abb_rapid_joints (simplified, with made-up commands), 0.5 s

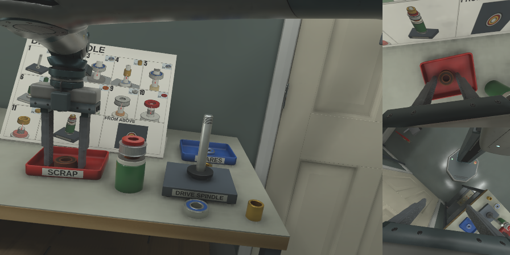R joints -9 145 31 133 -39 64 -129, 372 -238 1244, 0 0 -100, 0 100 0, 128. L joints 81 42 -93 67 -92 79 -8, 720 393 896, 0 0 -100, -55 -83 0, 60. Torso joints 759. Base. Camera 79 562 1173, 76 -60 -26, -59 -80 13
T_ROB_R: MoveAbsJ [-8.8,145.2,31.0,132.8,-38.6,64.1,-129.2], v10, fine, tool0;
T_ROB_R: g_MoveTo 128.0;
T_ROB_L: MoveAbsJ [81.5,42.4,-93.4,67.4,-92.3,79.2,-8.1], v10, fine, tool0;
T_ROB_L: g_MoveTo 60.2;
Set_torso [759.0];
Set_base [0.0,0.0,0.0];

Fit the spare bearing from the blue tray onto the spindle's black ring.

T_ROB_L: MoveAbsJ [86.4,42.5,-92.2,78.3,-91.5,85.0,2.5], v150, fine, tool0;
T_ROB_L: g_MoveTo 66.2;
